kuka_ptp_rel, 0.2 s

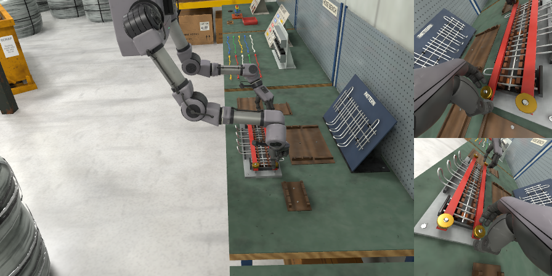R joints 22 5 61 42 -77 -84, 505 -212 66, 1 0 -100, 25 97 0, 42, tips 15 18 124, 23 75 125, 5 75 125, -11 40 66, -27 38 59. L joints 11 8 73 38 -62 -57, 500 256 60, 0 0 -100, -70 71 0, 45, tips 15 -17 124, 23 -78 126, 5 -76 125, -11 -40 64, -27 -37 58. Torso joints 709. Base. Camera 341 -1437 955, -8 85 -52, 100 5 -7

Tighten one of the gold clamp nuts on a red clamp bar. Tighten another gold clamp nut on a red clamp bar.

R: GRIP(42.6)
L: GRIP(42.0)
L: SET_index({index_x 0.0, index_y 1.0, index_z 0.0})
